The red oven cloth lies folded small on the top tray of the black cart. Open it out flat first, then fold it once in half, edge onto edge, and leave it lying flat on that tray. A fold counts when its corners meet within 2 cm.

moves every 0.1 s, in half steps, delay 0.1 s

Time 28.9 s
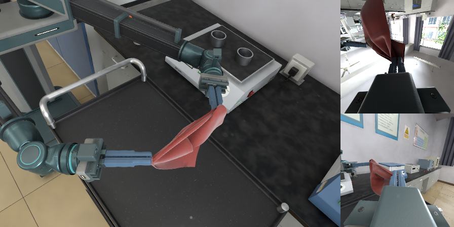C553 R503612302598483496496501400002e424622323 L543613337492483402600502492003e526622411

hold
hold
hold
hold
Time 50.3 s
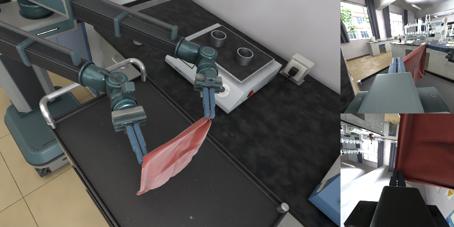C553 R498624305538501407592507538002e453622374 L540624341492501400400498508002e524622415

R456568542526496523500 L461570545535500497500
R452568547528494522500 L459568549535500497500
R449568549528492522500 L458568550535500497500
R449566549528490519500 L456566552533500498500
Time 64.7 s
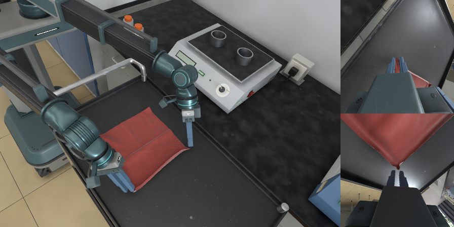C553 R488675308550584479586449499013e437622337 L537676351515585449490450414011e507622398

R457484560528490480503 L447480553482510530505
R450482571528490484500 L441478562485510531500
R449482569528490487503 L441478562489510530503
R451486565530490493500 L445484557494510529500
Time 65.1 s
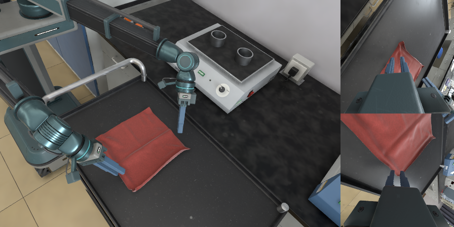C553 R478672322561579500579439494019e421622340 L525672363492579439497439421019e509622415

R453492558530490501504 L452490552501510529503
R457496553532488507500 L455494547507512530500
R459498549531488512504 L460494544512512531504
R460498547531488515500 L462496543515512531500
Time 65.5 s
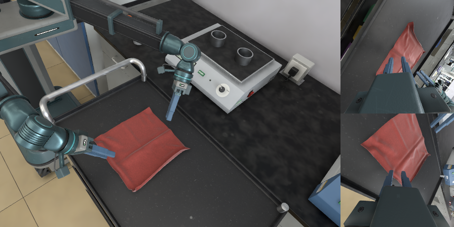C553 R469672333558579521581443487027e416622339 L516671373472577443503441419026e511622421

R461496545530488518505 L462494543517512527506
R461496545527488520500 L460496541518512522500
R461500545521488522506 L462498540520510518506
R464506546514490527500 L464498539521510515500
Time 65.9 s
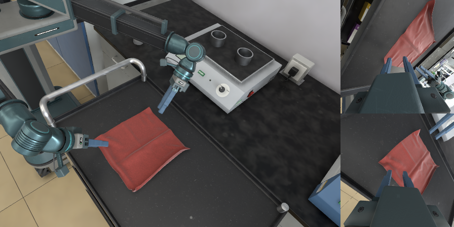C553 R460672344543579544590460484038e416622335 L507671383452577458506455411038e515622422

R466512542509490533506 L464500536521508512506
R468514538503490535500 L469502532520508508500
R473512532501490532500 L474502529518506504500
R484504519500494520500 L485500516511504502500
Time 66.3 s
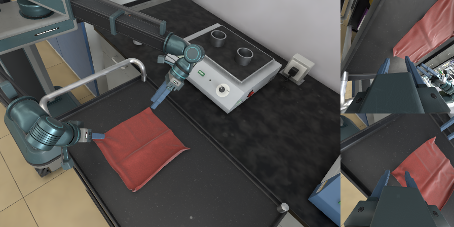C553 R455676352522584549598481489044e421622338 L501672390445579471504468405044e514622421

hold
hold
hold
hold
L496496498500500500475
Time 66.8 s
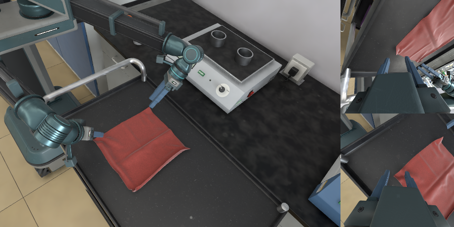C553 R453676354516585549599487491044e425622340 L500672391445579474503471404044e513622420

L489498481
L484498465500500497462
R497496500 L483502463502500496500
L487504472504500495467
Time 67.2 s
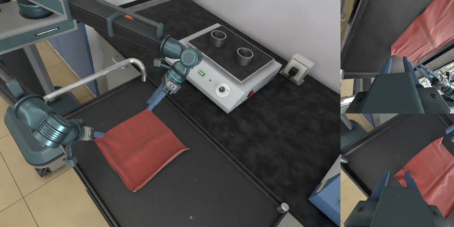C553 R453676354516585549599487491044e425622340 L498673385446580475502472404018e510622414

L490506483507502493500
L494510492511502492500
L497516500520504490500
L496518505528506487500
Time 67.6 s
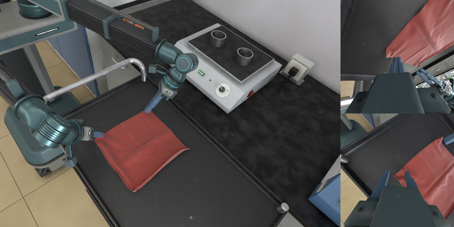C553 R453676354516585549599487491044e425622340 L497676383450584482500479402000e508622410

L497520512526506481500
L498520521520504476500
L501516529514502475500
L499512530509502479500
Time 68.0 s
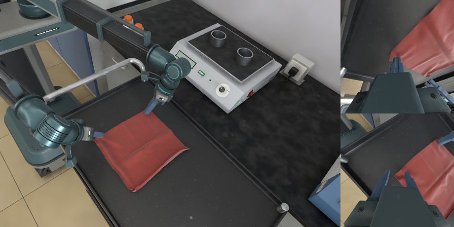C553 R453676354516585549599487491044e425622340 L496681386463593499495496400000e501622402

L500506524505502486500
L500500517503500493500
L501498514
L499496516499500498500
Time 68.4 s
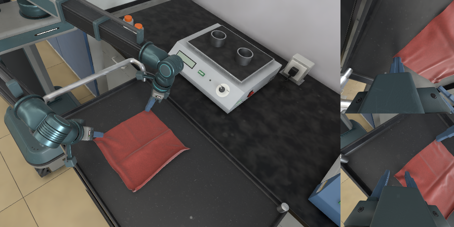C553 R453676354516585549599487491044e425622340 L497683391471596502494500400000e495622405

L500496520
L498496524
L498496521
L499494516500500503510
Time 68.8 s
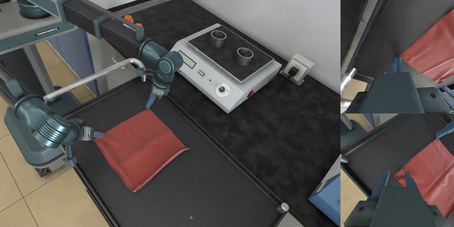C553 R453676354516585549599487491044e425622340 L497683395472596502494500400000e495622409

L500490507494498509507
L500486500486498515510
L498478497480496520500
L498470494475496523516
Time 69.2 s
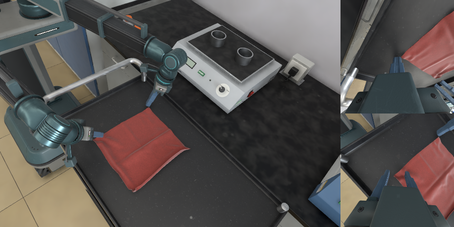C553 R453676354516585549599487491044e425622340 L497681396464593495495492400005e498622413

L499464491474496526500
L499462491476496525500
L499474496485498513500
hold
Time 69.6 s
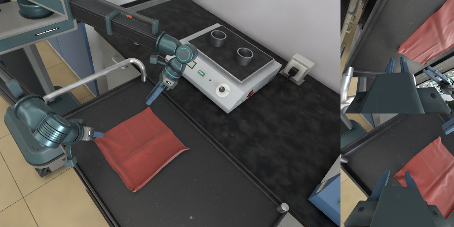C553 R453676354516585549599487491044e425622340 L497675394448583478501475403016e507622421

L497494500498500501500
hold
hold
hold
hold
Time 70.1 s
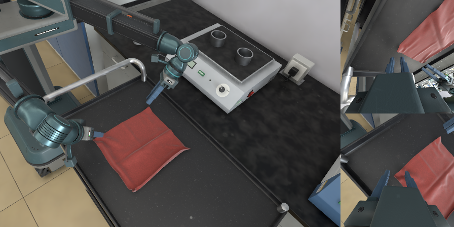C553 R453676354516585549599487491044e425622340 L497674394448582477501474404016e508622422

R511492495503514493490 L507494485498486501494
R522486486505530489481 L516492471500472503491
R527484483506534488500 L518490467498468504500
R529484482506534491474 L520490466498466504484
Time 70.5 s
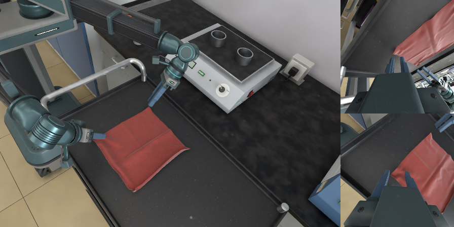C553 R458675351530583548595482473029e421622339 L500673389451581468518473405004e509622422

R530486481505534494500 L519492464501466504500
R532488482504534495494 L519492464501468504500
R533492481502534496500 L517492463500468503500
R536494481500534500497 L516494461501466502500
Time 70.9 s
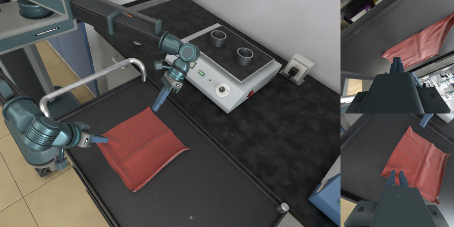C553 R465673347544580541584480449012e419622339 L505673381458580457542475413000e509622421

R538496480500534500500 L515494459501466502500
R536496479500534500500 L515496459501466502500
R536496479501536502500 L514496458502464503500
R538496477501536502493 L516496457502464503500
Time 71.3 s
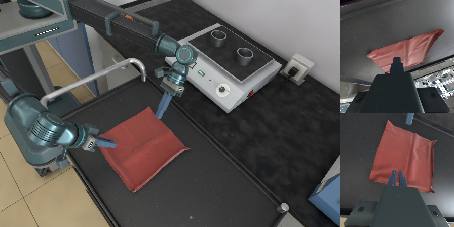C553 R472673342552580530570481431007e421622340 L508673373467580449561477424000e507622418

R541496478501536502500 L516496457502466503500
R539496479503536500500 L513496456501466504500
R538494477504536499500 L513496456502466506500
R536494479506534501500 L512496459502466506500
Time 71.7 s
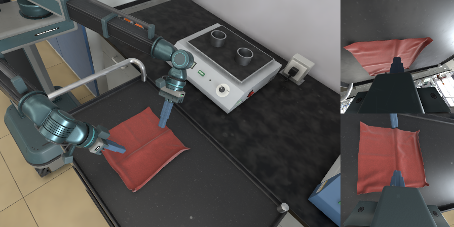C553 R483673336558580515545484412000e427622343 L512673362480580443582482445000e503622411

R538496480508532501500 L512496459503466508500
R538496480508534501500 L513496461501466509500
R536496479508534501500 L513496461501468509500
R535496480508534501500 L511496460503468510500
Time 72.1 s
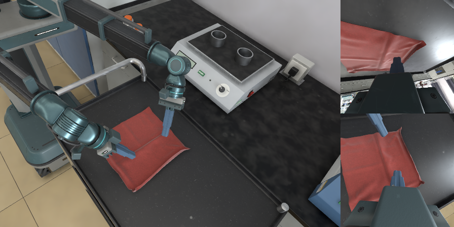C553 R491673332560580505522490403000e434622344 L515673352490580441594489468000e501622404

R535498480508534501500 L511498460503466510500
R534498483508532501500 L510498463503468510500
R535498480510534503500 L510498463503468510500
R532500482508532504500 L510500466504470509500
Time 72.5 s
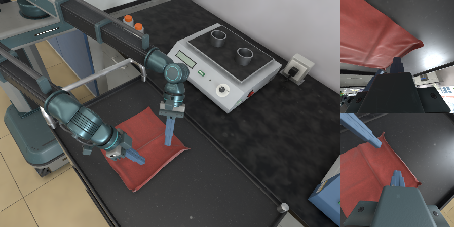C553 R498673328559581497499497400000e441622345 L517674345496581442599497489000e500622398

R517498490504520502500 L505498479502482506500
hold
R498494501
hold
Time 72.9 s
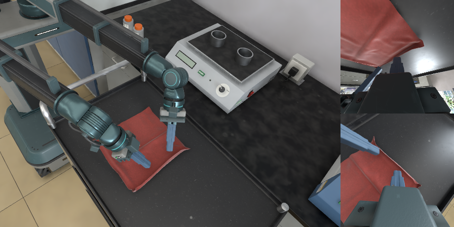C553 R502674326557582492487500401000e446622346 L518674341500582443600500501000e499622393

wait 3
R497496500
hold
R497494500
hold
hold
R498496501 L497496500
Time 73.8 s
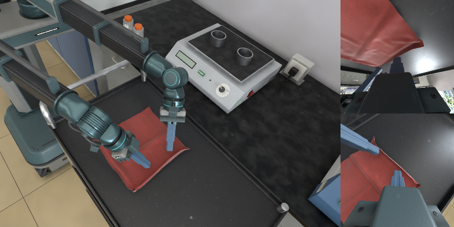C553 R502674325557582492487500401000e446622345 L519674341500582443600500500000e499622393

R498506501e500510497 L497504500e500510497
R498516501e500522497 L498516501e502522499
R497520500e500526497 L498520501e502526499
R497510500e500516497 L498512501e502516499
R498500501
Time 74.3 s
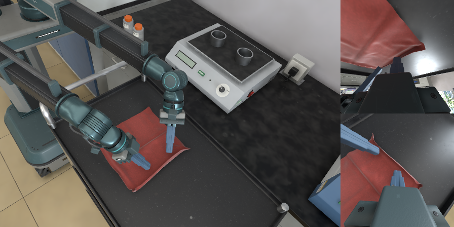C553 R502678325557582492487500401000e446626345 L518678341500582443600500500000e499626393

hold
hold
hold
R503506490501500509500 L508506494509500499500
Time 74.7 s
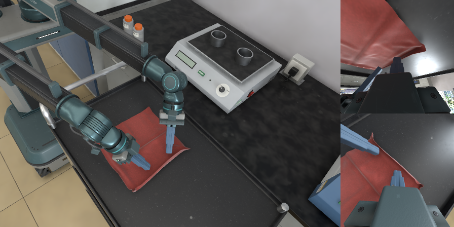C553 R502678326557582492487500401000e446627345 L518678341500582443600500500000e499627393

R507516483502500516500 L516516488517500500500
R511514477503500515500 L519514486516500501500
R508506480501500509500 L518506487510500500500
R506500481499500506500 L516502491507500500500
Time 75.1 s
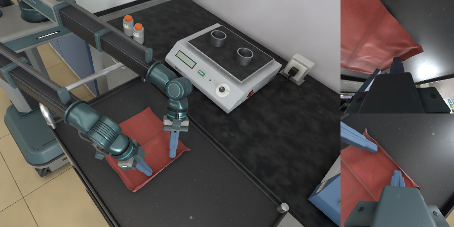C553 R504682321549587494487500401000e452627341 L522682339500587451600500500000e503627387

R506500481501500504500 L517500490
R506498478 L519496492
R505496479 L519496492502500499500
R506494481 L519494492
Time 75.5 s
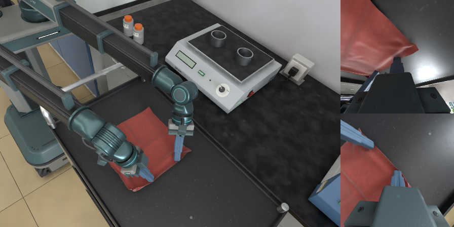C553 R505682317547588494487500401000e456627337 L527683336500588453600500500000e507627383

R508494480 L519494489
R506494478 L520494490
R504492478499500498510 L521492495497500500510
R493480480498500487509 L518478504484500499509
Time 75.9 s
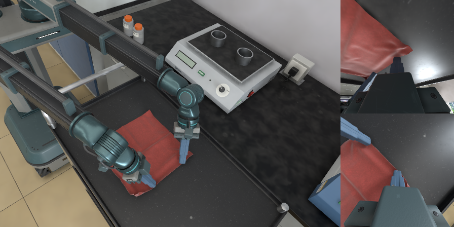C553 R507682312547588494487500401000e458627332 L531683334500589453600500500000e512627380

R484468485497500475524 L515466514474500499524
R469466485498498477500 L518466524478500501500
R462474485500496483540 L521476529484504502538
R448486486500492493539 L521486539493508500500
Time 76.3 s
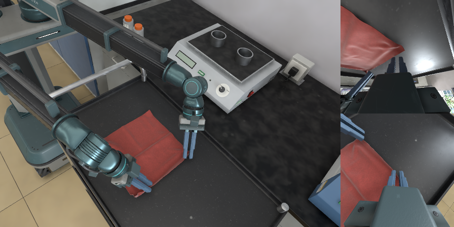C553 R501677308560580494489501401024e445627328 L536677338499580440600501499024e517627391

R438492493499490498500 L516492545499510498500
R455494496 L509492533
hold
L498496501500500500500
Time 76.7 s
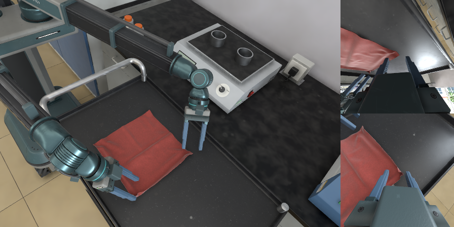C553 R493677307561579496493500400048e437626327 L539677345497579439600500495048e520626397

R498496501
hold
hold
R510498483500500503485 L504498485503500500486
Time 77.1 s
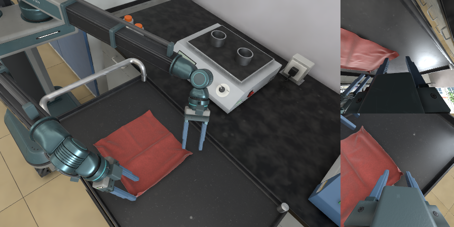C553 R493677307561579496493500400048e437626327 L539677345497579439600500495048e520626397

R518502467499500506479 L508502474506500501480
R514512472501500512500 L508512480512500499500
R504516492502500516478 L500516493516500498478
R498514501500500517500 L497514500519500499500
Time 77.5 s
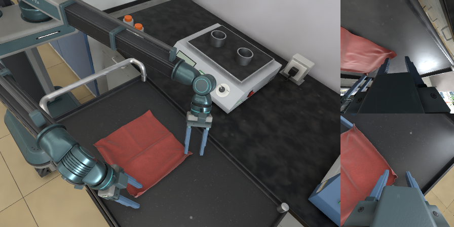C553 R496680302554584496493500400037e444626322 L540680341497584446600500495029e522626390

R497512502499500516500 L498512501516500498500
R498508501501500512500 L498508501512500499500
R498504501500500507493 L497504500507500500493
R500500503 L496498501
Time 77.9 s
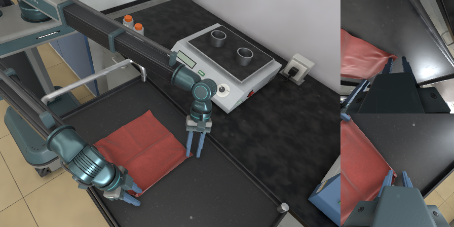C553 R496683302546589497493500400019e449626321 L540683341497589455600500495019e522626385

R499496506500500500494 L494496502500500500494
R499496506 L494496502
R498496504500500500493 L494496499500500500494
R499496506500500500493 L494496499
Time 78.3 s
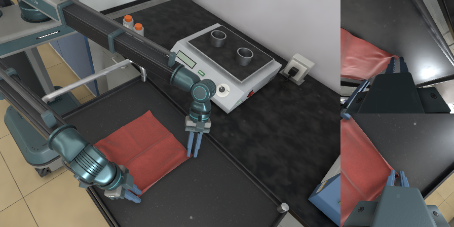C553 R496683303546589497493500400003e449627322 L539683341497589455600500495004e521627385

R498496504500500500495 L496496501500500500495
R499496506 L494496502
L494496502
R500496503
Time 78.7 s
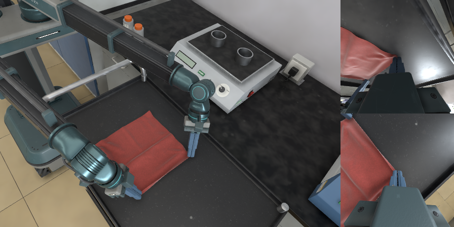C553 R496683304546589497493500400002e449627323 L538683341497589455600500495001e520627385

hold
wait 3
R498480504499498486500 L497480502484502499500
R495464506499496471500 L494462505470502499500
R489452508498496467500 L490454510467504502500
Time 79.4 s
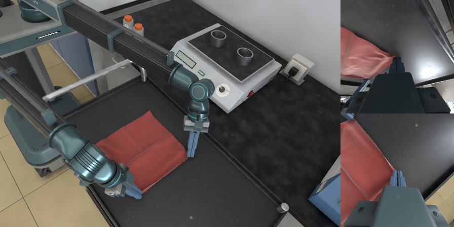C553 R496681304552585497494500400002e443627324 L538681341497585448600500494000e520627391

R488452514499494468500 L487452512470508502500
R484450519502490469500 L485450516469512505500
R478448524502486469500 L476448522469514505500
R473446532502482469500 L469448529471516504500
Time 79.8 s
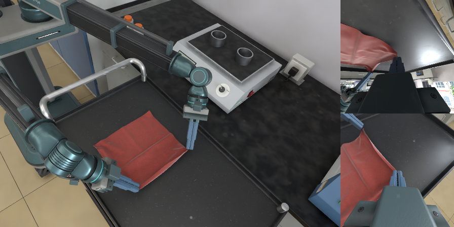C553 R494673307569573500499500400002e433627325 L536673344491572432599501488000e520627401

R467446539502480472500 L463448537472520503500
R460450544502476476500 L459450542475522506500
R456458549505474479500 L454456546480526507500
R451466555504470485500 L449466552485530506500
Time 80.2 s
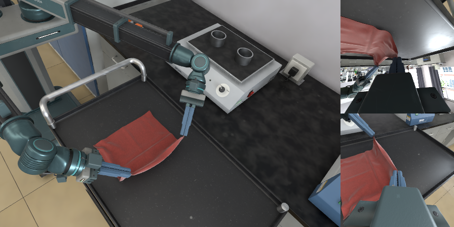C553 R486661317582555514517500401002e416626327 L527661353476555420596501472000e520626417

R447478560503468490500 L444478555490532503500
R445496560499468498500 L443496558499532498500
R445514557495470506500 L445514557508530494500
R448522555494470512500 L447522556513530493500
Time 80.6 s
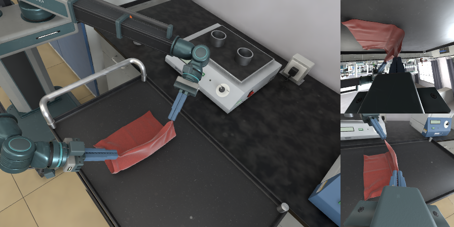C553 R475659329579551533539499408002e408627329 L515659365458552425587499450000e519627424

R450526554495470516500 L450524554514530492500
R455530550491472519500 L454528548516528488500
R460534544488474518500 L459534542517524485500
R464538536485478521500 L465538537520520483500
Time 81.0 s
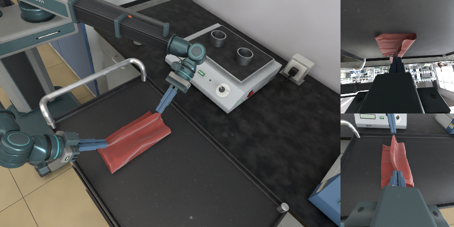C553 R465666341564562545557500418002e408627332 L505666376448562441574499433000e515627425

R469542529482484523500 L471542531522516479500
R478544524479490525500 L478544521522512476500
R485540516478494524500 L485540516522506476500
R490522507486498515500 L491522509515502487500
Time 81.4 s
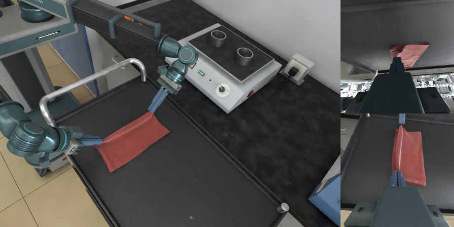C553 R459675347549576543566500424002e411627338 L500675382452576456567499426000e508627422

hold
hold
R500496500
L498496501
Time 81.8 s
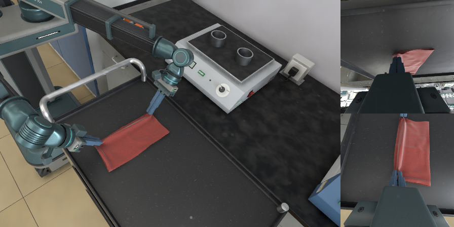C553 R459678347544581538566500425002e413627341 L499678383456581462566501425000e505627420

hold
hold
R500496503 L497494502
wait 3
R498508501493498507500 L496508501506500491500
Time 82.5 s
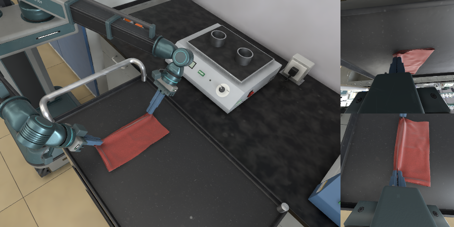C553 R459678348544581538566500425002e414627341 L499678383456581462566500425000e505627420

R497516500488500514522 L495516504512500486524
R497510500491500509500 L495510504509500491500
L497502500502500496500
R498498501
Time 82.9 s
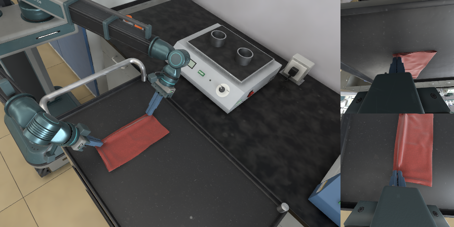C553 R459681348538586534566500425002e416627344 L498681384461586466567500425000e501627418

L498496501
hold
R497496502 L497496502
R491496509498500501500 L491496509
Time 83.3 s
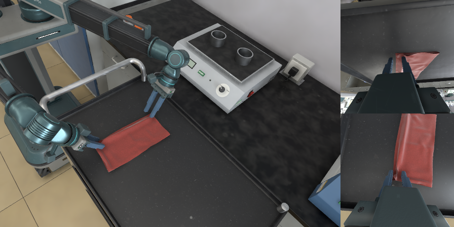C553 R459681348538586534566500425024e417627344 L499681383462586466567500425025e501627418

R485498516 L485498516502500499500
R478498521 L479498522
R478496521502500499507 L478496521500500500506
R487488512505500494500 L488488514495500506500
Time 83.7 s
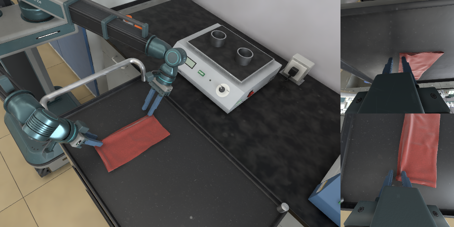C553 R456681351538587533566500425024e414626347 L496681387462587467567500425025e498626421

R494478502509500489523 L498478504488500511523
R499466496517500483500 L504466499483500517500
R502458489521500478540 L510456497479500522540
R508456474519500479500 L523454488481500521540
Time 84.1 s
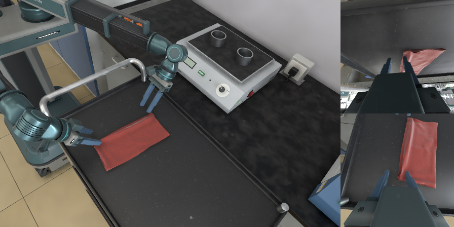C553 R454677352544580539566500425047e409626345 L495677388456580460567500425039e501626426

R514460468516500481500 L532460482484500519527
R511474477511500487500 L521474488491500511500
R503488493
hold
